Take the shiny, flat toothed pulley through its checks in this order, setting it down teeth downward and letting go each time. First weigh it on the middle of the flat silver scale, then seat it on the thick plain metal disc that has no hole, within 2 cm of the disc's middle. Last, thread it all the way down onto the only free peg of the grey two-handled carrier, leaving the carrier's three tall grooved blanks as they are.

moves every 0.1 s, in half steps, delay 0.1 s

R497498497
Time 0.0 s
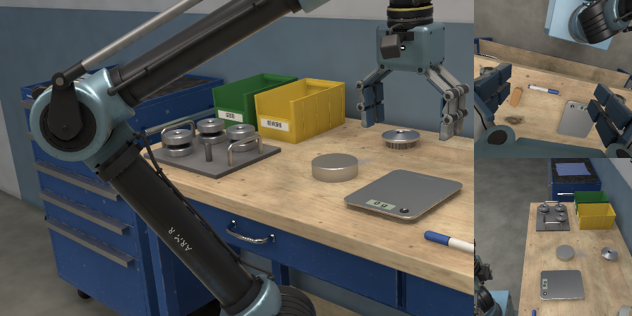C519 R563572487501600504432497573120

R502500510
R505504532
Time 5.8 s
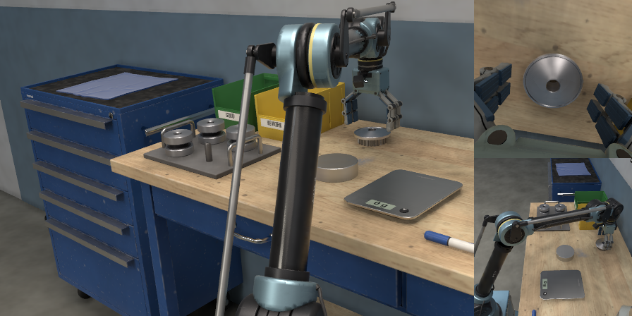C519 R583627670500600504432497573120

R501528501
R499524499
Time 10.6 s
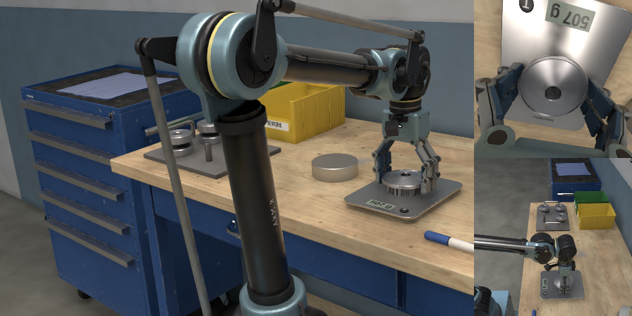C519 R582629574500600504432497573102

hold
R499494499
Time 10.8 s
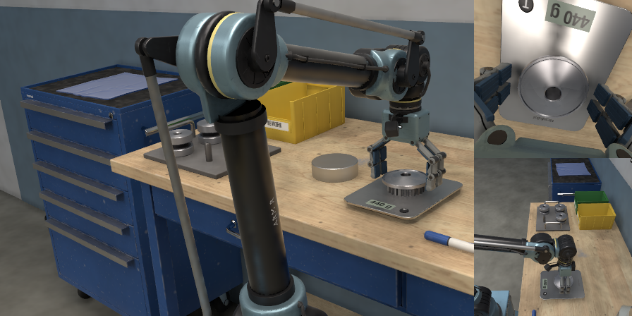C519 R582629574500600504432497573120

R499476499
R499458499
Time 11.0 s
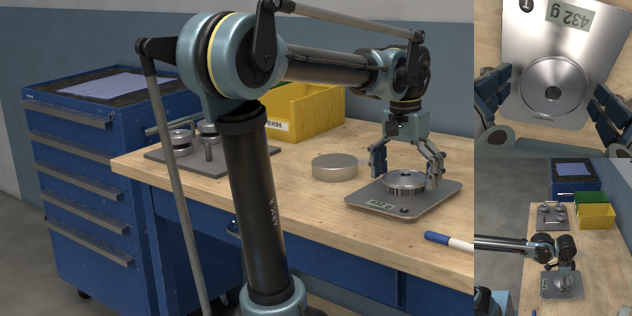C519 R582629574500600504432497573120

R499450499
R497454500
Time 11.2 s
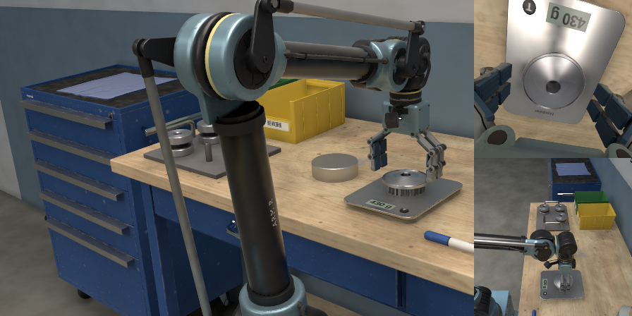C519 R582624574500600504432497573120

R496470499
hold
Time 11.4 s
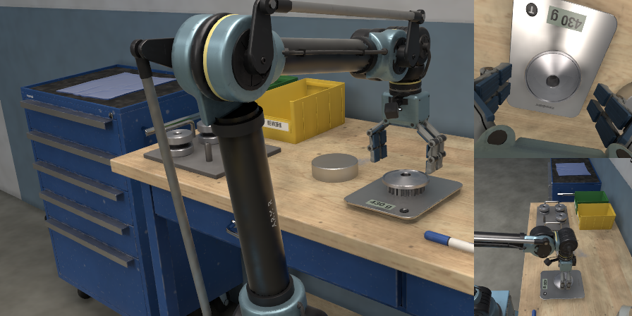C519 R582619574500600504432497573120

hold
hold
